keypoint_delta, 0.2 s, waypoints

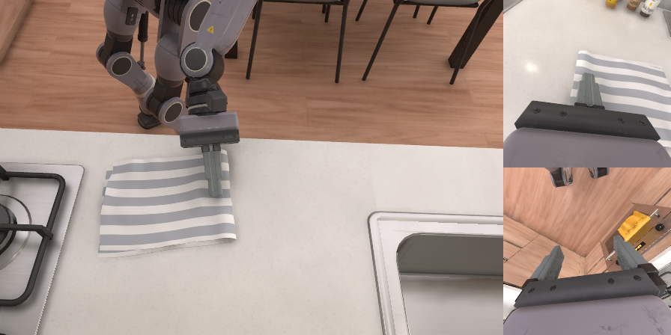R -545 367 854, 0 100 0, 69 0 -72, 94. L -42 572 306, 12 52 -85, -99 1 -13, 0. Camera 972, 3 85 52, 100 -3 0

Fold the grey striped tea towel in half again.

R500500500 L498501500495502499504502500
